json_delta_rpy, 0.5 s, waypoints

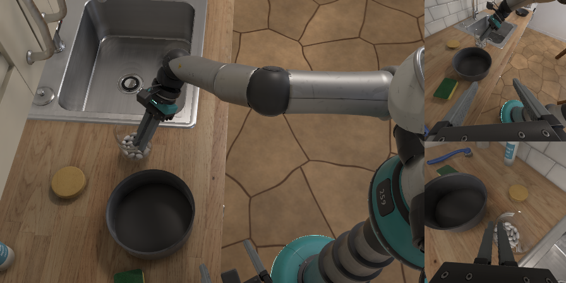R 594 -179 1015, 41 50 -76, 77 -64 -1, 9. L 371 123 1153, 23 -72 -66, -85 -48 23, 80. Camera 393 306 1922, 2 -48 -87, -100 -6 1

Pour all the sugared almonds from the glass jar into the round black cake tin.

{"right": {"position": {"x": -26.1, "y": 32.0, "z": 97.9}, "rotation": {"roll": 4.3, "pitch": 15.0, "yaw": 0.5}, "grip": 0.00}, "left": {"position": {"x": -0.7, "y": 0.4, "z": 0.4}}}
